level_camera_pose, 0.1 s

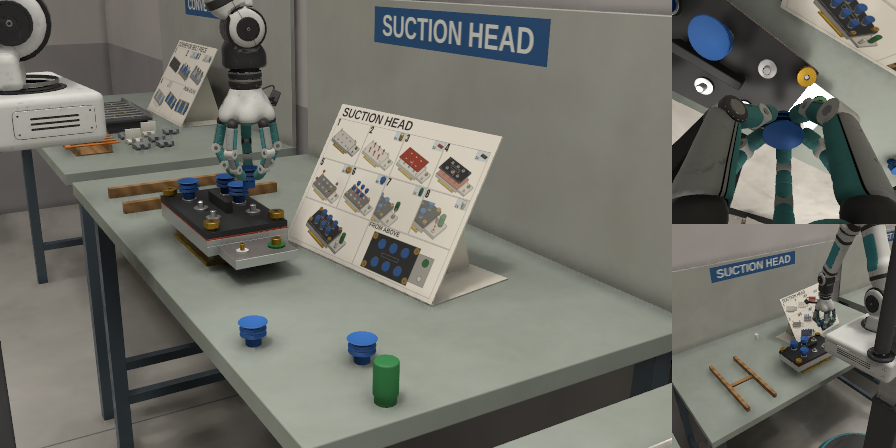R -159 346 1371, 1 100 -1, 16 -1 -99, 34, tips 0 -25 146, 22 -7 146, 15 21 146, -15 20 146, -26 -8 146. Base. Camera 526, 0 31 95, 100 0 0
R460586593501600499516499401034t500500500i500500500m500500500r500500500l500500500 B500500500

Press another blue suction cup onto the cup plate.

R448585601500600500517500402019t500503499i493503497m497495498r504495497l505502498
